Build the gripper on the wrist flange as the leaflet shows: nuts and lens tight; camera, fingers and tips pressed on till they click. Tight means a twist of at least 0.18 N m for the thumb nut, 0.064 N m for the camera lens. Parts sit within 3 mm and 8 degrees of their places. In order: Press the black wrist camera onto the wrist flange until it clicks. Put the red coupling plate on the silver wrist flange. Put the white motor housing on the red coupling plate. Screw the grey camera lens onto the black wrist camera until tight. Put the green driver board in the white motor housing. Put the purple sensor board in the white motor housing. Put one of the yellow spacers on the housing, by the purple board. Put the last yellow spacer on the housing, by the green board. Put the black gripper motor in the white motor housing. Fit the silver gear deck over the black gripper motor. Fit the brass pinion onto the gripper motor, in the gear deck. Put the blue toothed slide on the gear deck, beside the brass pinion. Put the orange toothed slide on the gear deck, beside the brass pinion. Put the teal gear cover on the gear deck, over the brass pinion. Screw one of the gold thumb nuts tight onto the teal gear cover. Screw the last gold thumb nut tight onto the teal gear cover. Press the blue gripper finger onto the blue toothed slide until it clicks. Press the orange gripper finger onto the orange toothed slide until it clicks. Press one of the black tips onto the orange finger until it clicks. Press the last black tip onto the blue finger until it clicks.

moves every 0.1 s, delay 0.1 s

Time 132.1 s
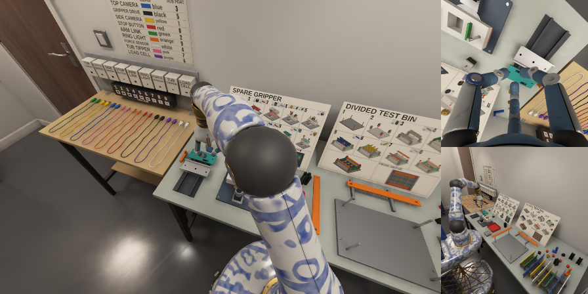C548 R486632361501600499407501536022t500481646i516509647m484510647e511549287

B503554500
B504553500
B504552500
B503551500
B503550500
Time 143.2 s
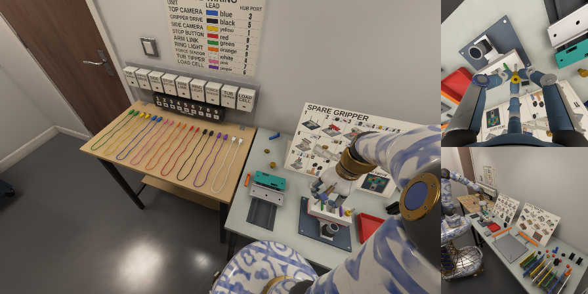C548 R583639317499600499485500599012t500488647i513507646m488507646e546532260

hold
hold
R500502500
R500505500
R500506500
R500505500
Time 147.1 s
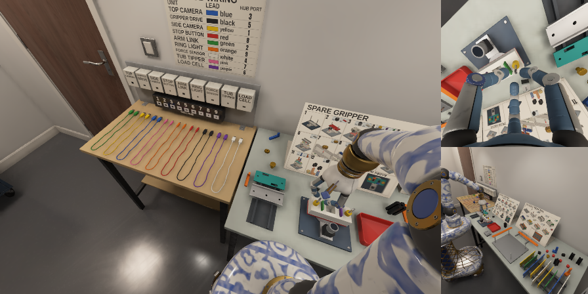C548 R583636317499600500486500599023t500481647i517509647m483510646e546531258

hold
R506493512t500502500i498499500m502499500
R513488524500501500500t500503499i496498499m503498499
R517501533t500507497i492496496m507496496
R519517536500502499500t500501500i499500500m501500500
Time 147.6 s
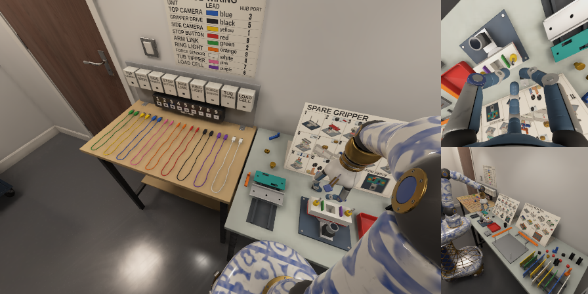C548 R586633322499600499486501599019t500482647i515508646m484509646e545532263

R519526536i502501501
R518528534501502499500
R515528527
R511526520
R506515510
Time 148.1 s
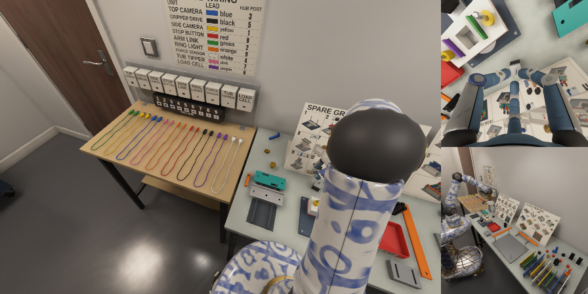C548 R595646340500600498489502599017t500484647i514508646m486509646e546543289

R502505503
Re497501501
hold
hold
hold
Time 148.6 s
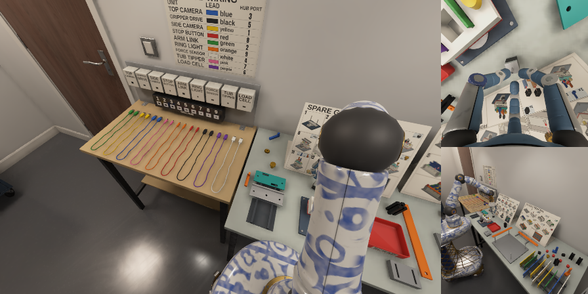C548 R597650342500600499489501599017t500484647i514508646m486509646e547546293

hold
R501506498500499500500
R501513496501499500500
R501514497
R501510499
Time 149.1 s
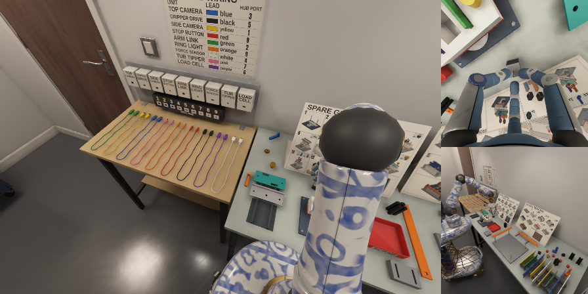C548 R597653341500600500488500599017t500484647i514508646m486509646e547546294

R500505500
hold
hold
R500500500
Rt500510499i493496500m507496500
hold
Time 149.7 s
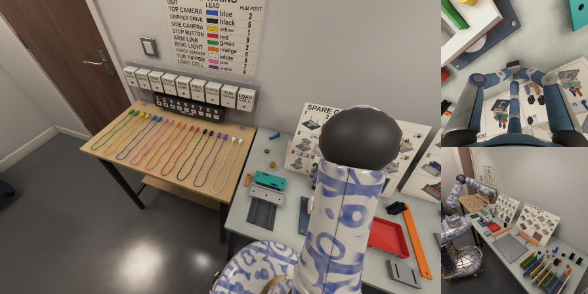C548 R597655341500600500488500599017t500484647i514508646m486509646e548547295

Ri492496499m508495499
Rt500504499
Rt500505499i495497498m505496498
Rt500506498i493496497m508495496
Rt500507497i491495496m511494495
Rt500508496i489494494m512493493
